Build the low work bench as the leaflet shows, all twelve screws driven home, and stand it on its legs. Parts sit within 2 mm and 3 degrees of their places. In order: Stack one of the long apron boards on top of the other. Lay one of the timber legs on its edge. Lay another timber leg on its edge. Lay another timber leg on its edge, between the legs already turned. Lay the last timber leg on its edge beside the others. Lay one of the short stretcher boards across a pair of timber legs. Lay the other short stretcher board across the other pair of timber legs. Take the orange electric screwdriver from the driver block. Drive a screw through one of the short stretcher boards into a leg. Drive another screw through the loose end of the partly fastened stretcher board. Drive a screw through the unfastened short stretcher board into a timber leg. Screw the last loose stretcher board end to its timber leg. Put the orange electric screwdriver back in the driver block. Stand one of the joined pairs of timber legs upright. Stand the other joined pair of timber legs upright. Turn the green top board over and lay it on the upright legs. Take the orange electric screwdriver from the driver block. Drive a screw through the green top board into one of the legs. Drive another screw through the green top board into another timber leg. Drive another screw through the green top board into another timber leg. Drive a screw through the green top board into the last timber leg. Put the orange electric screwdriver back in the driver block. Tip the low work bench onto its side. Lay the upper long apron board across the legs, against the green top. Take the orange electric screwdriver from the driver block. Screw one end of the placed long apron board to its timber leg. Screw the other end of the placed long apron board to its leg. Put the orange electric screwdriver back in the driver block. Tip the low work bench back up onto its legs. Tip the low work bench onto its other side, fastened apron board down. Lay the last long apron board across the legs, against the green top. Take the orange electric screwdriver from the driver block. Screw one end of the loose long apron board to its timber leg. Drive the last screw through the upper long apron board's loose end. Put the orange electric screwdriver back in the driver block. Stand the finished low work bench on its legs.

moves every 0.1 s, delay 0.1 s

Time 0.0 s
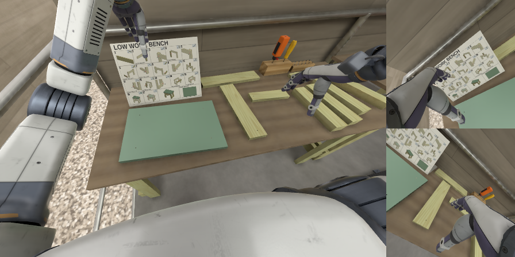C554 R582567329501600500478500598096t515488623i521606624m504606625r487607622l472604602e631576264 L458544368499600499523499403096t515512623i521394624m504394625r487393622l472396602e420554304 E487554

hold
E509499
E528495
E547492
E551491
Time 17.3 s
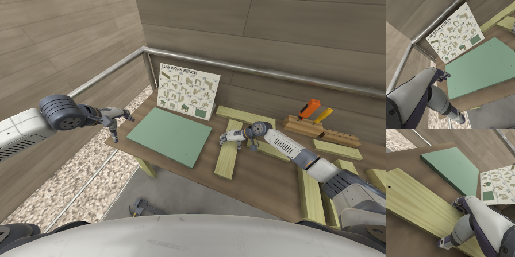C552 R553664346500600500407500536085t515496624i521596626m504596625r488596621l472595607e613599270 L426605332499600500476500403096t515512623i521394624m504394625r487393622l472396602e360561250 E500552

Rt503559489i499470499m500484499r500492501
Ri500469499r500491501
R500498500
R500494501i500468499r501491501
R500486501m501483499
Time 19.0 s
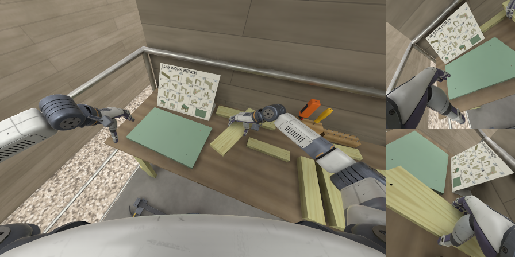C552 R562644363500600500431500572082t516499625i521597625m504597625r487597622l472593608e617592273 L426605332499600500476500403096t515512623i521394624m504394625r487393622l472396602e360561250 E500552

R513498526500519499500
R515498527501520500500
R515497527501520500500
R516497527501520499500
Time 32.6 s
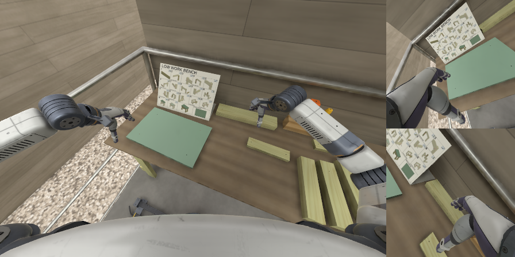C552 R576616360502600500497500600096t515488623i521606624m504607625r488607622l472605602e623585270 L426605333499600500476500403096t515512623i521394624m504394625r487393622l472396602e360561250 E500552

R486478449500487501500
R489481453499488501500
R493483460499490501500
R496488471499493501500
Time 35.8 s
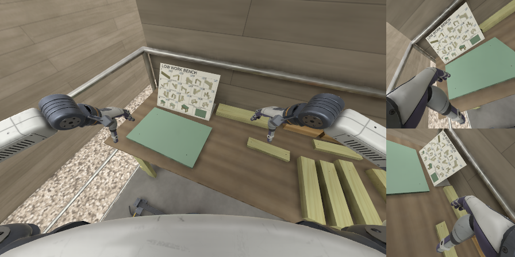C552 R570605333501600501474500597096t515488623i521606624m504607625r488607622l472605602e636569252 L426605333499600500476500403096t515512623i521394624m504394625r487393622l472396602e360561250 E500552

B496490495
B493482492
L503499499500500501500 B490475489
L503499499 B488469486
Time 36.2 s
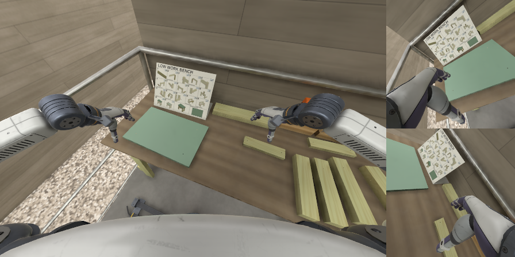C552 R571605333501600501474500597096t515488623i521606624m504607625r488607622l472605602e636569253 L426605332500600500476500403096t515512623i521394624m504394625r487393622l472396602e359561249 E500552

B486463483
B484457480
B482451478
B482447476
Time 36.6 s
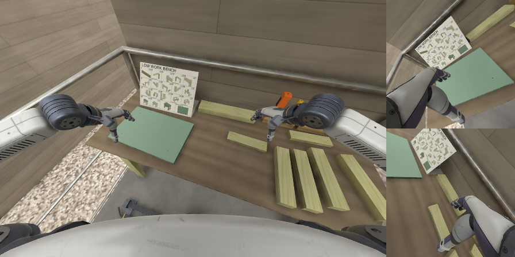C552 R570605333501600501474500597096t515488623i521606624m504607625r488607622l472605602e634569254 L426605332499600500476500403096t515512623i521394624m504394625r487393622l472396602e358561250 E500552

B482442475
B482438473
B482434471
B482432470
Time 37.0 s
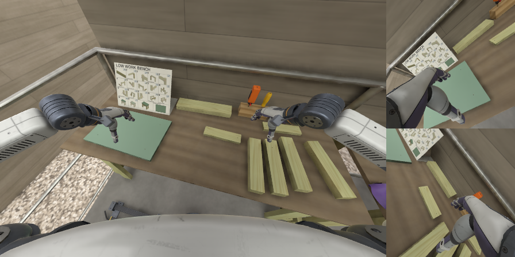C552 R570605333501600501474500597096t515488623i521606624m504607625r488607622l472605602e633569254 L426605332499600500476499403096t515512623i521394624m504394625r487393622l472396602e357561249 E500552

B483430470
B485429470
B487429470
B489429470
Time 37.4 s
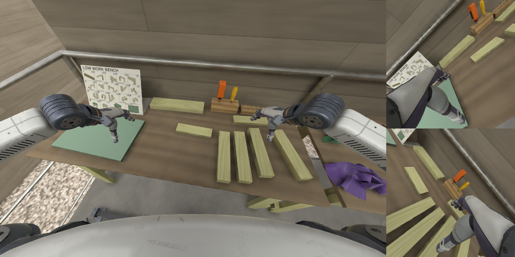C552 R570605333501600501474499597096t515488623i521606624m504607625r488607622l472605602e632569254 L426605333499600500476500403096t515512623i521394624m504394625r487393622l472396602e356561249 E500552

B491431471
B492434472
B494436473
B496439474
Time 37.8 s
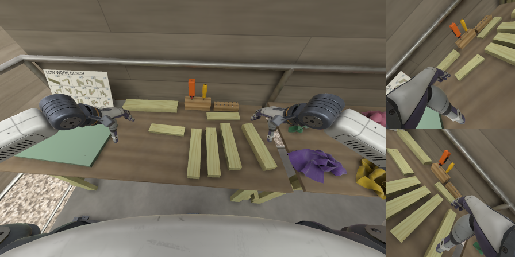C552 R570605333501600501474499597096t515488623i521606624m504607625r488607622l472605602e632569253 L426605332499600500476499403096t515512623i521394624m504394625r487393622l472396602e356561249 E500552

B497444476
B498450479
B499455481
B500462484
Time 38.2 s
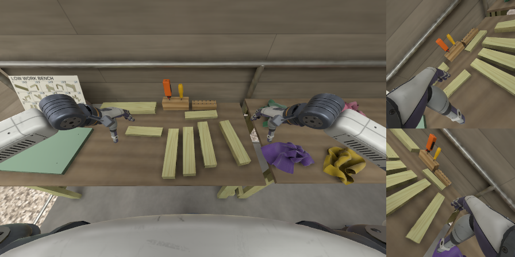C552 R570605333501600501474499597096t515488623i521606624m504607625r488607622l472605602e633569253 L426605332498600500476499403096t515512623i521394624m504394625r487393622l472396602e357561249 E500552

B501468486
B501475489
B500482492
B500490496
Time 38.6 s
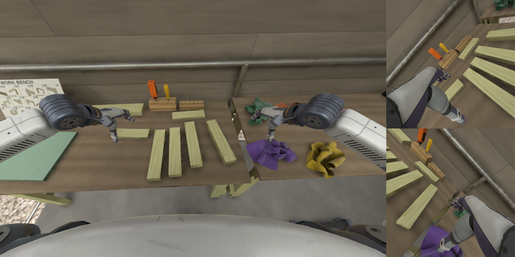C552 R570605333501600501474500597096t515488623i521606624m504607625r488607622l472605602e635569252 L426605332498600500476499403096t515512623i521394624m504394625r487393622l472396602e358561249 E500552

hold
hold
hold
hold
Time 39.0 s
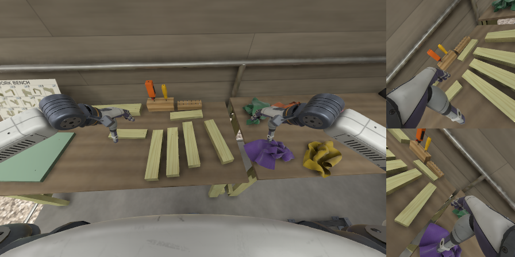C552 R570605333501600501474500597096t515488623i521606624m504607625r488607622l472605602e636569252 L426605332499600500476500403096t515512623i521394624m504394625r487393622l472396602e360561250 E500552

hold
hold
hold
hold
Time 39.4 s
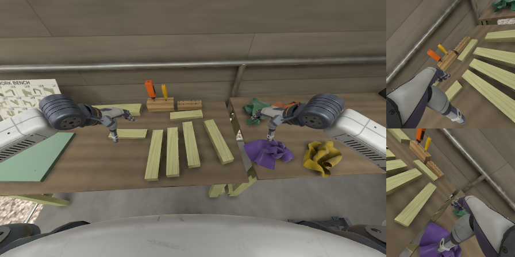C552 R570605333501600501474500597096t515488623i521606624m504607625r488607622l472605602e636569252 L426605333499600500476500403096t515512623i521394624m504394625r487393622l472396602e360561250 E500552

R496499502499502502500t500508502i500494502m500495500r500495500l500496502 L503503501500503500500t500496501i500504501m500505500r500505500l500503502
R492498505497504504500t500516502i500483502m500488500r500488500l500491505 L508506503500507500500t500494501i500507501m500501500r500506500l500504502
R484497509494507507500t500515501m500489500r500489500 L516513505500512500500t500483504i500509503m500506501r500507500l500505503
R477496513492510510500t500510500i500490500m500489500r500489500l500494503 L522519507500517500500t500494500i500504500m500505500l500502501
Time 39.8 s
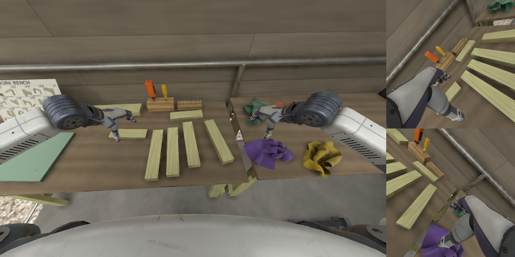C552 R568605335497600498478501597081t515499625i521593626m504598625r488598622l472599605e635571254 L428607333499600500470500405093t515507624i521400626m504396625r488398622l472399604e360562251 E500552

R471494517490513513500t500508500i500498500m500488500r500489500l500491503 L528525508500522500500i500503500r500505500l500502501
R469493520489516515500t500504500i500497500m500495500r500496500l500491503 L532528508500525500500i500501499m500504499r500504500l500502501
R467492519488517516500t500503500m500495500r500496500l500496501 L534529508500526500500t500501500m500501500r500503500l500502501
R467493518488516516500r500497500l500497500 L534529508500527500500t501477501i500511501m500507500l500503501
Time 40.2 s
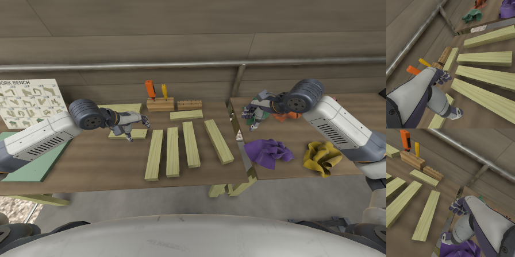C552 R556602341477596486496513599064t515508625i521587626m504587626r488588622l472588609e627581267 L440617336498600500442499419083t515502624i521405626m504403625r488404622l472402606e365572259 E500552

R467494518488516516500t500498500i500502500m500500499 L534529509500527499500t500499500i500501500m500503500l500502501
R467495520488516516500t501511499i500495499m500497499 L534529510501527499500t500487500i500506501m500504500
R468494521489517516500t500501500i500497500m500499500 L533529511501527500500t499511499i500495499m500499500
R468494521489517516500t501516498i500492500m500494500 L532529510500527500500i500497499
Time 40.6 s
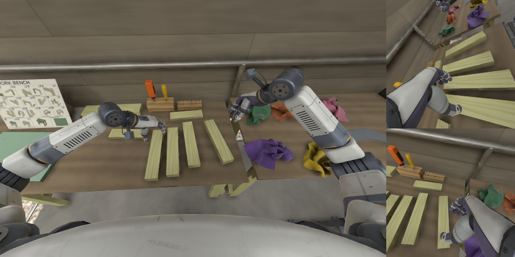C552 R541599349452585478513531594056t515513625i521584625m504584625r488585622l472586609e616588280 L454629340499600501416500446067t515490625i521410627m504407625r488405622l472404607e373582269 E500552

R467494519488517517500t500496500i500501500m500500501 L530530509500525500500
R466494518488516517500m500501500 L528532508500523500500
R467495517488516516500 L524531506501519500500
R467496518488516516500 L519528504501515500500
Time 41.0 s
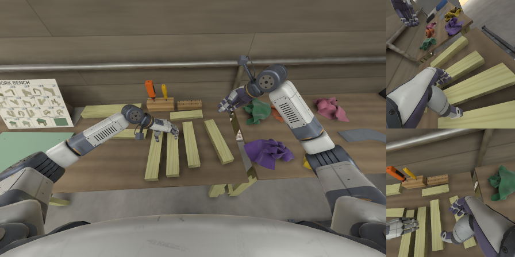C552 R527596357429568479524550583057t515512624i521584625m504583625r488585622l472586609e604592289 L466641343499600500403499478079t515500625i521406625m504406625r488405622l472404607e385591280 E500552

R467497518489517516500 L511522503501508500500
R467497517489517516500t500499500 L505517502500504500500
R470496514490515514500 L501509501
R474495511491513512500
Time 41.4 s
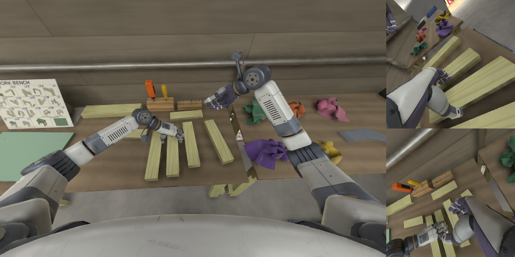C552 R514594364413547488528569567059t515510625i521584625m504584625r488585622l472586609e593597294 L470650345499600501401499489079t515500625i521406625m504406625r488405622l472404607e392595284 E500552

R481495509493509509500 L500500500
R487497507496506507500
R494499504498503503500
hold
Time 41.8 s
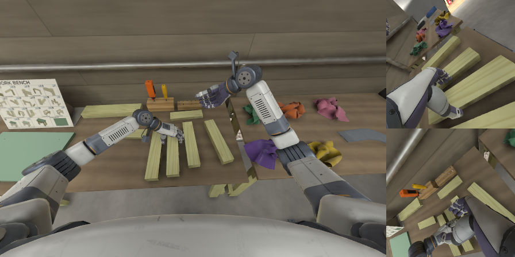C552 R506592368407536495526577558059t515510625i521584625m504584625r488585622l472586609e586599296 L470650345499600501401499488079t515500625i521406625m504406625r488405622l472404607e392596284 E500552

R500500500
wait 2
L500504500
L501509501
L501515501
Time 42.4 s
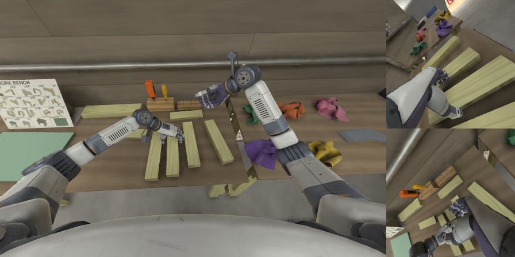C552 R506592368407536495527578557059t515510625i521584625m504584625r488585622l472586609e585599296 L470650345499600501401499488079t515500625i521406625m504406625r488405622l472404607e392596284 E500552

L500519501
L500522500
L500522500
L501517500
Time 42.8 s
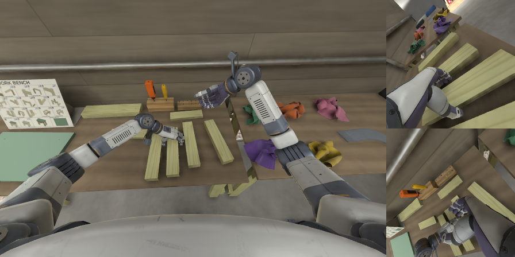C552 R506592368407536495527578557059t515510625i521584625m504584625r488585622l472586609e585599296 L470658345499600501401499488079t515500625i521406625m504406625r488405622l472404607e394599283 E500552

L500512500
hold
L500502501
hold
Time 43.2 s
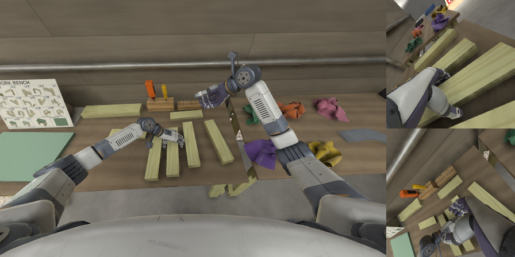C552 R506592368407536495527578557059t515510625i521584625m504584625r488585622l472586609e585599296 L470663345499600501401499488079t515500625i521406625m504406625r488405622l472404607e396601283 E500552

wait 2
Lt500497500i500505500m500505500r500505500l501504502
hold
Lt500497500i500505500m500505500r500505500l500504501
Lt500497500i500505500m500505500r500505500l500508501
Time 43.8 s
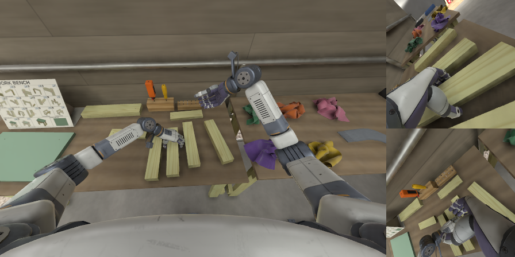C552 R506592368407536495527578557059t515510625i521584625m504584625r488585622l472586609e585599296 L470663345499600501401499488072t515498625i521411625m504410625r488409622l473408608e396601283 E500552

Li500505500m500505500r500505500l500507501
Lt500497500i500505500m500505500r500505500l500507500
Li500505500m500505500r500505500l500505500
Lt500497500i500505500m500505500r500505500l500505500
